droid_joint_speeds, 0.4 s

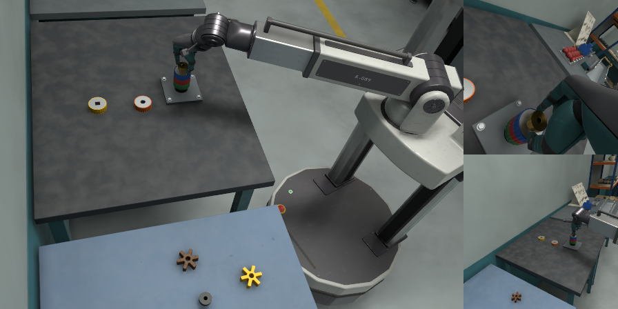R joints 38 94 142 -27 -69 49, 563 -490 110, -1 1 -100, 11 -99 -1, 16, tips 13 20 122, 16 70 123, 7 33 77, -8 29 70, -16 30 60. Torso joints 615. Base. Camera 1112 387 1015, -43 -44 -78, -83 54 15

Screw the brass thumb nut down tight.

[0.37, 0.00, -0.015, 1.58, 0.31, -2.76, 0.87, 0.003, 0.016, 0.001, -0.004, -0.009, -0.002, -0.002, 0.010, 0.023, -0.002, 0.007, 0.019, -0.005, 0.007, 0.030, 0.000, 0.000, 0.000, 0.000]
